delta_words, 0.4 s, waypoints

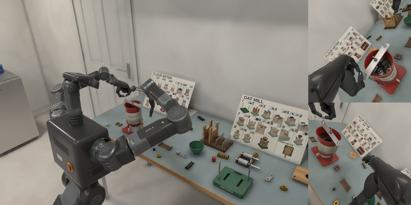R -39 719 1299, -2 100 -1, 34 1 94, 96, tips 13 -27 114, 21 122 114, 4 122 115, -13 123 111, -29 119 91. L -243 741 1550, 5 100 2, -91 6 -40, 3, tips 18 -34 106, 18 -59 108, 7 -45 64, -10 -43 58, -21 -41 52. Base. Camera 991, -3 46 89, 100 6 0

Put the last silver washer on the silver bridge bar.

R right 0t502499499i500500499m500500500r500500500l500500500 L right 1 down 3 tipnear 1 tipleft 2 close 3t501496498i500503498m500500500r500501500l501501501 B500500500
